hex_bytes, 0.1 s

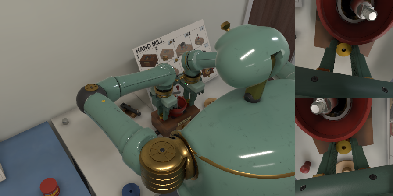R 158 833 859, 0 100 1, -58 -1 82, 25. L 44 833 780, -1 100 0, 57 0 -82, 25. Base. Camera 1731, -2 69 73, 100 2 0

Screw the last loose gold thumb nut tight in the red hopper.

80080080080180AAA5D008018048017F3805AA7CED800800800
